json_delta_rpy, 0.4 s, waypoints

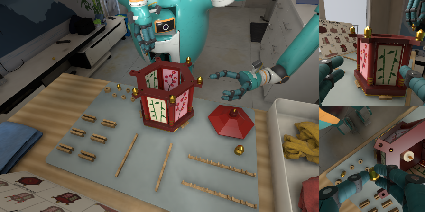R 271 0 1031, 3 3 -100, 53 85 4, 6, tips 0 -12 145, 12 11 146, -12 12 146. L 302 297 935, 50 -86 0, -86 -50 0, 89, tips 0 54 145, 12 -53 146, -12 -53 147. Base. Camera 796 265 1340, -62 -27 -74, -33 94 -7

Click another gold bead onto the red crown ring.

{"right": {"position": {"x": -25.8, "y": 38.2, "z": -12.8}, "rotation": {"roll": 0.3, "pitch": -0.2, "yaw": 0.4}, "grip": 0.00, "thumb": {"thumb_x": 0.0, "thumb_y": 14.7, "thumb_z": -6.8}, "index": {"index_x": 0.0, "index_y": -10.7, "index_z": -4.7}, "middle": {"middle_x": 0.0, "middle_y": -12.7, "middle_z": -5.0}}, "left": {"position": {"x": -0.1, "y": -0.4, "z": 0.2}, "thumb": {"thumb_x": 0.0, "thumb_y": 0.3, "thumb_z": 0.0}, "index": {"index_x": 0.0, "index_y": -0.5, "index_z": -0.2}, "middle": {"middle_x": 0.0, "middle_y": -0.5, "middle_z": -0.2}}, "base": {"forward": -0.5, "left": -0.2, "turn_left": 0.0}}
